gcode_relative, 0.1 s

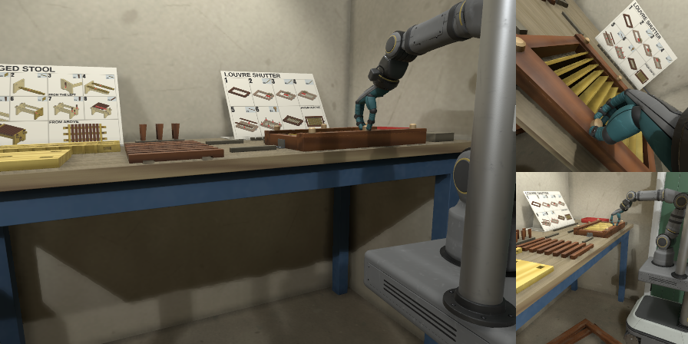R 412 26 856, 0 0 -100, 100 9 0, 13, tips 13 27 104, 18 51 105, 3 53 104. Base. Camera -389 582 893, 94 -29 -17, -30 -95 -2

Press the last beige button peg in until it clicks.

G91 G1 X0.0 Y0.0 Z0.9 A0.0 B0.0 C0.0 S0.0
